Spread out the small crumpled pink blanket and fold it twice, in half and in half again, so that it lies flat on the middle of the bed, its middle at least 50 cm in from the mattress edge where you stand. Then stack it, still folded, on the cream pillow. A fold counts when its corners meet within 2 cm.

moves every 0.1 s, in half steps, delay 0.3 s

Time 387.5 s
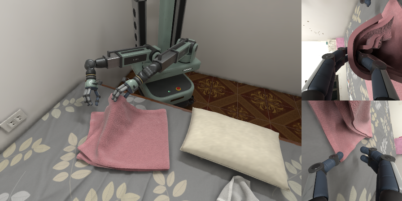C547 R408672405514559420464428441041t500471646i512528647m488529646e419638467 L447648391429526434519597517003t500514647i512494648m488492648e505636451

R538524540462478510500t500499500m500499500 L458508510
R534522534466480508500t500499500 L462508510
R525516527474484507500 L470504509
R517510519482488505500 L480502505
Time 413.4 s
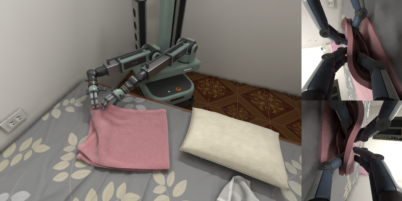C547 R412675398527531409515405472006t500486647i512509648m488509648e417655468 L426674397430532436529594515001t500512646i512494647m488493647e485654455

Rt500512496i500493497m500493497
Rt500516494i500490495m500490495
Rt500517493m500489495
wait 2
R500498500502502498500 L500496500504498504500t500472484i500521488m500520489
R500498500502504494500 L500494500506496506500t500486492i500507495m500507495
R500496500502504490500 L500492500508496508500t500503498i500491499m500491499
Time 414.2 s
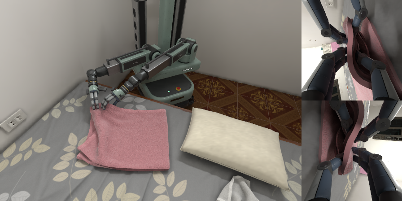C547 R412675398527531409515405472004t500486647i512506648m488506648e417655468 L426674397430532436529594515001t500512646i512494647m488493647e485654455

R500496500502504490500 L500490498508496508500t500510499i500485499m500486500
R500496500504504490500 L500490498508496510500t500511500i500485500m500486501
R500498500504504490500 L500490498510496510500t500510501i500488500m500489501
R500496500505504484500 L502492498515494513500t500506500i500496500m500496500
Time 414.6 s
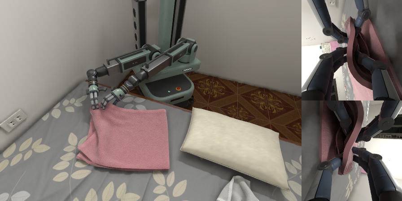C547 R412674398526531408510405471004t500486647i512506648m488506648e417655468 L426673397431532436526595520011t500515645i512487646m488487646e485653455

R500496498505506480500 L504492498517492517500t500501500m500500499
R500496498507508476500 L504492498519492519500t500498500i500502500m500501500
R500496500507508476500 L504492498521490519500m500501500
R500496500507508476500 L504494498521490521500
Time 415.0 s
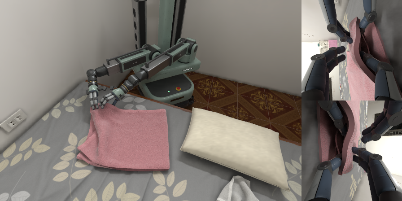C547 R412674398526531409503405469004t500486647i512506647m488506648e417655468 L426672397430532436519594527031t500525646i512477646m488478647e485653455

R500496500507508476500 L506494498521490521500
R500496500509510474500 L506494498519492517500
R500496500509510474500 L504494496517494513500
R500498500507508474500 L504496496513494511500
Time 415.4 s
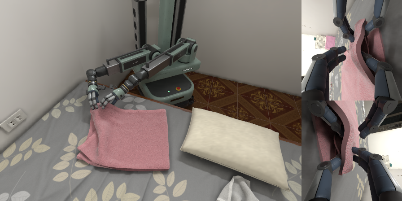C547 R412674398526531409485408465003t500486647i512506647m488506648e416655468 L426671397430532436505591540027t500523646i512479646m488479647e486652455

R500498500507508476500 L504496498511494512500
L504496500508496508500
hold
L502498500502500502500
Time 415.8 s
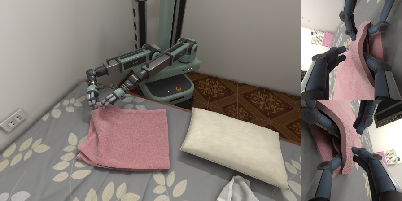C547 R412674398526531409469413462003t500486647i512506647m488506648e416654468 L427671396430532436496588548027t500523646i512479646m488479647e486652454

Lt500499500
hold
hold
R502492500494498508500 L500492502490502496500t500499499
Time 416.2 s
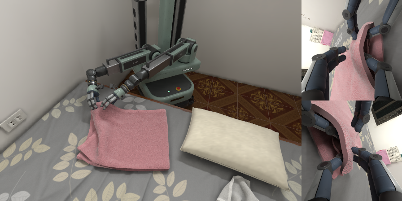C547 R412674398526531409466414461003t500486647i512506647m488506648e416654468 L427671396430532436494586550027t500523646i512479646m488479647e486651454

R502486500487494517500 L500486504480506493500
R504480502483492523500 L500482506473508489500
R504480502481492525500 L502482504471508487500
R506480502481492525500 L502482506469508487500
R504480502479492525500 L502482506469508489500
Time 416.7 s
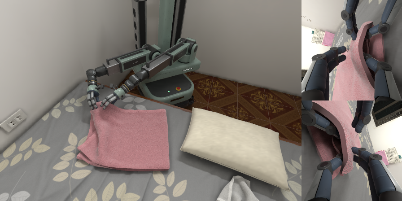C547 R412673398526530408470412463003t500486647i512506647m488506648e416654468 L427670396430530435496589546026t500522645i512479646m488479647e486652455

R506474502479494521500 L502478506470506491500
R506468502481496517500 L504474506470506493500
R506466502481498515500 L504472506470504493500t500499500
R506464502481498513500 L504472506470504495500
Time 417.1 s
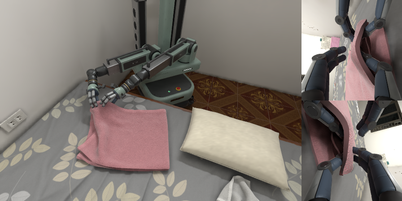C547 R412669398527522406487404474003t500487647i512506647m488506648e417655470 L427667397428523434506596527026t500522645i512479646m488479647e488653457

R506464502481498513500 L504470506468504496500
R506464502481498513500 L504470506468502496500t500499501
R506466502481498513500 L504472504468502496500
R506468502483498513500 L504474504472500495500
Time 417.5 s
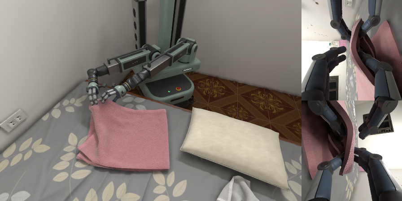C547 R413664398527513405496401485003t500487647i512506648m488506648e418655471 L428662398427513433510599509026t500522645i512479646m488479647e489654458

R504476502486498509500 L504480502480500497500
L504486502488500499500t500500499
hold
hold
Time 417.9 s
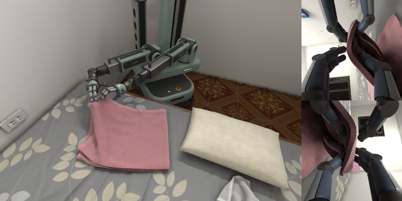C547 R414659398527506404502400494002t500487647i512507648m488506648e418655471 L428658399427504432512599493026t500522646i512479646m488479647e489655459

hold
hold
hold
R500498500507500480500 Lt500501500i500498500m500498500
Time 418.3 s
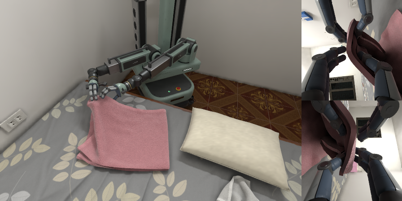C547 R414657398528503404504400498002t500487647i512507648m488506648e418655471 L428657399427501432513598488027t500523646i512479646m488479647e490655459

R498498500514498457500
R496498498517498439500
R496498498519498435500
R496498498521498433500 L504498500
